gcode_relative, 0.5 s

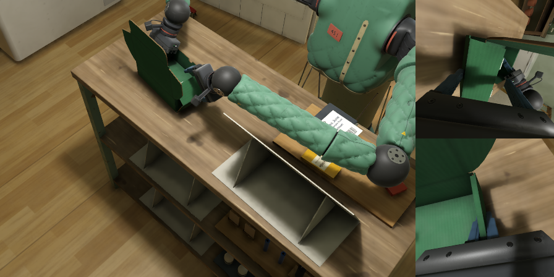R 704 -440 23, 56 -5 -83, -9 -100 0, 9. L 720 -203 103, -7 -72 -69, -6 -68 73, 92. Camera 1406 545 1218, -41 -41 -81, -71 70 1

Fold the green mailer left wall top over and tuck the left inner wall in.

T1 G91 G1 X0.2 Y0.5 Z0.0 A0.0 B0.0 C0.0 S7.1
T2 G91 G1 X2.3 Y-8.2 Z-15.3 A-0.4 B-0.1 C0.0 S43.5
